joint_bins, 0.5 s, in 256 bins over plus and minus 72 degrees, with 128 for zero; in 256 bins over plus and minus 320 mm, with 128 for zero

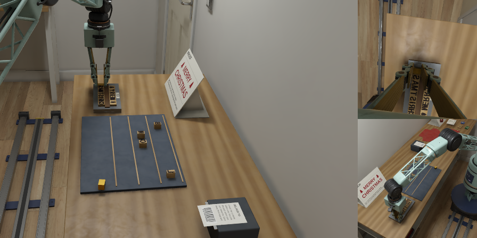R joints -17 58 57 0 65 -22, 1003 302 48, 0 0 -100, 64 -77 0, 24. Torso joints 6. Base. Camera -247 -744 820, 77 40 -51, 50 -86 7

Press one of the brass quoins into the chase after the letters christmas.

128 128 128 128 128 128 57 128 128 128 128
